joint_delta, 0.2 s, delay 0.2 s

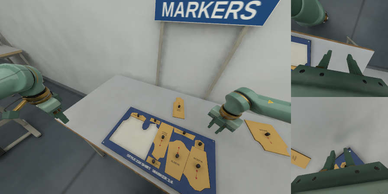R joints 88 71 -93 115 -128 94 72, 428 -349 64, 0 0 -100, -83 -56 0, 27. L joints 76 75 -62 116 127 -119 53, 423 381 157, 0 0 -100, 44 90 0, 49. Torso joints 283. Base. Camera 171 1 523, 73 1 -68, 1 -100 0

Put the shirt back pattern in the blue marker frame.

R485577518421534480450502 L500500500500500500500500 B500500500
